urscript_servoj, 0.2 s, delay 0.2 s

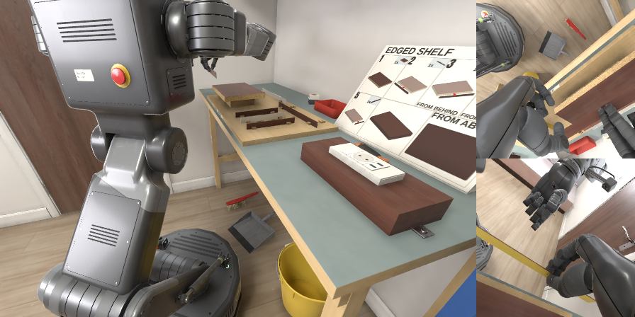R joints 86 10 -62 54 -70 97 108, 515 6 1031, -5 7 -100, -50 86 8, 0, tips 15 38 124, 24 50 125, 7 50 125, -10 43 56, -22 42 51. L joints 81 50 -74 131 75 -63 -158, 416 36 1034, 48 -84 -23, 12 -20 97, 17, tips 17 -24 107, 17 -69 108, 6 -43 74, -10 -40 66, -21 -39 60. Torso joints 287. Base. Camera -471 -433 1147, 83 27 -49, 29 -96 -3
servoj([1.4991, 0.1690, -1.0872, 0.9392, -1.2284, 1.6869, 1.8895]) # right
rq_move(255) # right
set_thumb([0.015, 0.038, 0.124]) # right
set_index([0.024, 0.050, 0.125]) # right
set_middle([0.007, 0.050, 0.125]) # right
set_ring([-0.010, 0.043, 0.056]) # right
set_little([-0.022, 0.042, 0.051]) # right
servoj([1.4168, 0.8727, -1.2892, 2.2845, 1.3137, -1.0958, -2.7604]) # left
rq_move(209) # left
set_thumb([0.017, -0.024, 0.107]) # left
set_index([0.017, -0.069, 0.108]) # left
set_middle([0.006, -0.043, 0.074]) # left
set_ring([-0.010, -0.040, 0.066]) # left
set_little([-0.021, -0.039, 0.060]) # left
set_torso([0.287])
set_base([0.000, 0.000, 0.0000])

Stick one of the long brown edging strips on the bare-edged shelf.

servoj([1.4987, 0.1710, -1.0868, 0.9447, -1.2284, 1.6855, 1.8928]) # right
set_thumb([0.018, 0.056, 0.117]) # right
set_index([0.022, 0.042, 0.121]) # right
set_middle([0.005, 0.040, 0.120]) # right
set_little([-0.021, 0.041, 0.051]) # right
servoj([1.4170, 0.8738, -1.2889, 2.2872, 1.3130, -1.0960, -2.7587]) # left
set_base([0.012, -0.016, 0.0730])
